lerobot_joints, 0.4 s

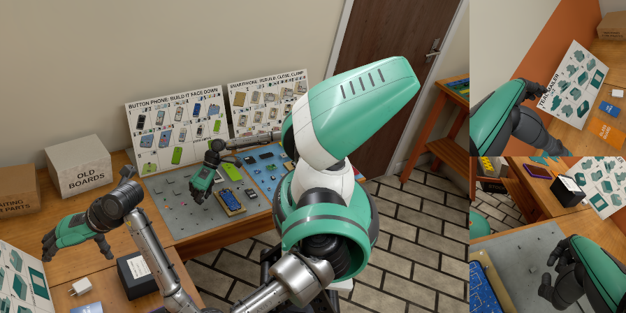R joints -18 54 -3 96 -89 58 107, 326 -335 857, -2 4 -100, 44 90 3, 4, tips 17 33 106, 18 61 108, 6 43 74, -10 41 66, -21 39 59. L joints 63 41 -23 99 48 -106 25, 530 277 1293, 0 0 -100, -100 0 0, 96, tips 15 12 123, 21 -106 124, 4 -106 125, -13 -107 122, -28 -104 102. Torso joints 407. Base. Camera 237 854 2098, 0 -76 -64, -99 -9 11
{"right_j1.pos": -17.6, "right_j2.pos": 54.1, "right_j3.pos": -2.6, "right_j4.pos": 96.3, "right_j5.pos": -89.1, "right_j6.pos": 58.3, "right_j7.pos": 107.4, "right_grip.pos": 4, "right_thumb_x.pos": 17.4, "right_thumb_y.pos": 33.1, "right_thumb_z.pos": 106.3, "right_index_x.pos": 18.2, "right_index_y.pos": 61.0, "right_index_z.pos": 107.6, "right_middle_x.pos": 6.3, "right_middle_y.pos": 43.3, "right_middle_z.pos": 74.4, "right_ring_x.pos": -9.7, "right_ring_y.pos": 40.5, "right_ring_z.pos": 65.7, "right_little_x.pos": -21.5, "right_little_y.pos": 39.3, "right_little_z.pos": 59.5, "left_j1.pos": 63.0, "left_j2.pos": 41.2, "left_j3.pos": -23.1, "left_j4.pos": 99.4, "left_j5.pos": 48.1, "left_j6.pos": -105.8, "left_j7.pos": 24.5, "left_grip.pos": 100, "left_thumb_x.pos": 15.1, "left_thumb_y.pos": 12.0, "left_thumb_z.pos": 123.1, "left_index_x.pos": 21.1, "left_index_y.pos": -105.7, "left_index_z.pos": 124.2, "left_middle_x.pos": 4.0, "left_middle_y.pos": -106.2, "left_middle_z.pos": 125.3, "left_ring_x.pos": -12.5, "left_ring_y.pos": -106.9, "left_ring_z.pos": 121.5, "left_little_x.pos": -28.1, "left_little_y.pos": -104.4, "left_little_z.pos": 102.2, "t1.pos": 406.7, "forward.pos": 0.0, "left.pos": 0.0, "turn_left.pos": 0.0}

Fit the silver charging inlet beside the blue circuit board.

{"right_j1.pos": -19.4, "right_j2.pos": 51.3, "right_j3.pos": -3.9, "right_j4.pos": 103.0, "right_j5.pos": -104.7, "right_j6.pos": 45.6, "right_j7.pos": 132.7, "right_grip.pos": 4, "right_thumb_x.pos": 17.5, "right_thumb_y.pos": 32.4, "right_thumb_z.pos": 106.0, "right_index_x.pos": 17.9, "right_index_y.pos": 61.1, "right_index_z.pos": 107.2, "right_middle_x.pos": 6.3, "right_middle_y.pos": 43.3, "right_middle_z.pos": 74.5, "right_ring_x.pos": -9.7, "right_ring_y.pos": 40.7, "right_ring_z.pos": 65.7, "right_little_x.pos": -21.3, "right_little_y.pos": 39.3, "right_little_z.pos": 59.5, "left_j1.pos": 63.0, "left_j2.pos": 41.2, "left_j3.pos": -23.1, "left_j4.pos": 99.4, "left_j5.pos": 48.1, "left_j6.pos": -105.8, "left_j7.pos": 24.5, "left_grip.pos": 100, "left_thumb_x.pos": 15.0, "left_thumb_y.pos": 12.0, "left_thumb_z.pos": 123.1, "left_index_x.pos": 21.1, "left_index_y.pos": -105.7, "left_index_z.pos": 124.2, "left_middle_x.pos": 4.0, "left_middle_y.pos": -106.2, "left_middle_z.pos": 125.3, "left_ring_x.pos": -12.6, "left_ring_y.pos": -106.9, "left_ring_z.pos": 121.5, "left_little_x.pos": -28.1, "left_little_y.pos": -104.4, "left_little_z.pos": 102.2, "t1.pos": 406.5, "forward.pos": 0.0, "left.pos": 0.2, "turn_left.pos": 0.0}
